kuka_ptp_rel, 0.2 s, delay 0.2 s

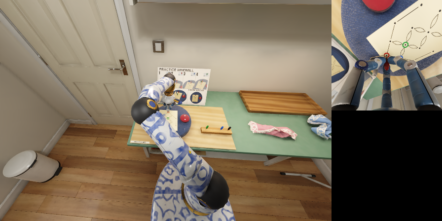R joints -54 60 -67 87 -123 -72 44, 566 130 902, 0 0 -100, -41 91 0, 8, tips 0 -11 146, 10 5 147, -11 6 146. Torso joints 521. Base. Head 0 50. Camera 17 151 1541, 64 0 -77, 0 -100 0

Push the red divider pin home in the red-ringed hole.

PTP_REL {A1 -0.15, A2 0.01, A3 0.07, A4 0.36, A5 0.10, A6 0.25, A7 -0.13}
GRIP(0.0)
